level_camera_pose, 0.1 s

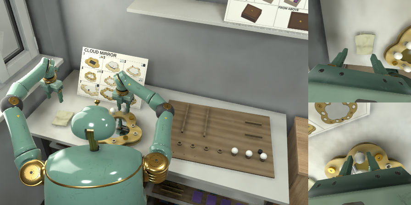R -148 1096 1227, 0 100 0, 93 0 -38, 42. L -518 1022 1227, 1 100 0, 92 0 -40, 70. Base. Camera 1163, 1 65 76, 100 -2 0
R463774557500600500593500462042 L371756557501600500592500460070 B500500500

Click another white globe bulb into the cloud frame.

R463771557
